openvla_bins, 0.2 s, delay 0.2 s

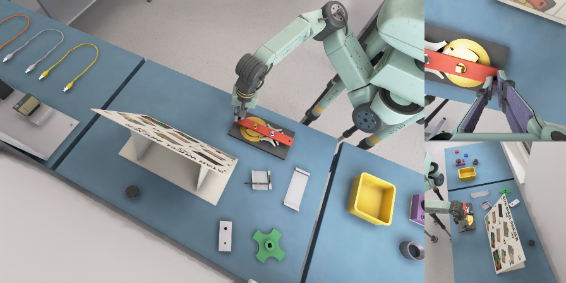R 107 -103 827, -2 41 91, -98 -18 6, 8. Base. Camera 776, 2 -40 -92

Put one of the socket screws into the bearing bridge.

128 128 128 128 128 128 14 128 128 128
